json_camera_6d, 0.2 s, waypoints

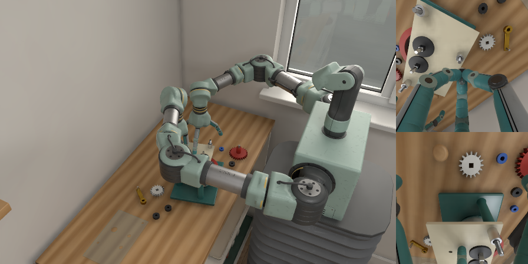R 7 29 1589, -1 77 64, 74 43 -52, 142, tips 0 -96 138, 83 48 138, -83 48 138. L -83 68 1405, 0 76 65, -72 45 -53, 2, tips 0 9 146, 8 -4 146, -9 -5 146. Base. Camera 2039, 0 -77 -64
{"right": {"position": [0.007, 0.029, 1.589], "rotation": [0.672, -0.467, 0.574, 0.740, 0.430, -0.517], "gripper": 0.142, "thumb": [0.000, -0.096, 0.138], "index": [0.083, 0.048, 0.138], "middle": [-0.083, 0.048, 0.138]}, "left": {"position": [-0.083, 0.068, 1.405], "rotation": [0.692, 0.469, -0.549, -0.722, 0.449, -0.527], "gripper": 0.002, "thumb": [0.000, 0.009, 0.146], "index": [0.008, -0.004, 0.146], "middle": [-0.009, -0.005, 0.146]}, "base": [0.000, 0.000, 0.000]}

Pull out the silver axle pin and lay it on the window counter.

{"right": {"position": [0.007, 0.030, 1.590], "rotation": [0.670, -0.479, 0.567, 0.742, 0.433, -0.512], "gripper": 0.142, "thumb": [0.000, -0.093, 0.140], "index": [0.080, 0.046, 0.140], "middle": [-0.078, 0.045, 0.141]}, "left": {"position": [-0.116, 0.130, 1.391], "rotation": [0.695, 0.461, -0.551, -0.719, 0.449, -0.531], "gripper": 0.000, "thumb": [0.000, -0.002, 0.140], "index": [-0.006, 0.004, 0.137], "middle": [0.006, 0.004, 0.136]}, "base": [0.000, 0.000, 0.000]}
